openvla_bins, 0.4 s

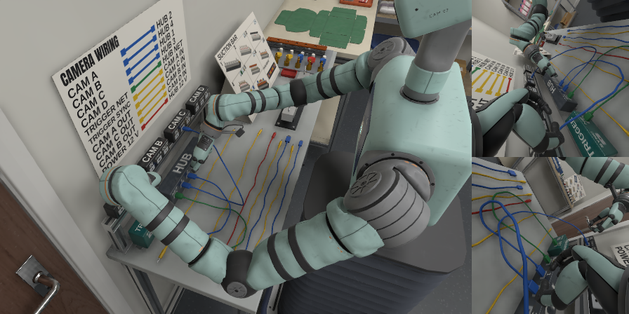R -115 29 994, -26 58 78, -44 65 -62, 12, tips 16 22 91, 15 56 92, 6 37 57. L -216 104 809, -24 63 74, -27 68 -68, 9, tips 15 -24 90, 15 -55 92, 6 -37 58. Base. Camera 829, 0 -70 -72

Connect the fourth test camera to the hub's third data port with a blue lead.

144 89 96 132 165 169 34 126 129 128 128 128 128 128 127 132 157 131 123 127 87 94 32 128 128 128 128 128 128 128 128 131 128 128 128
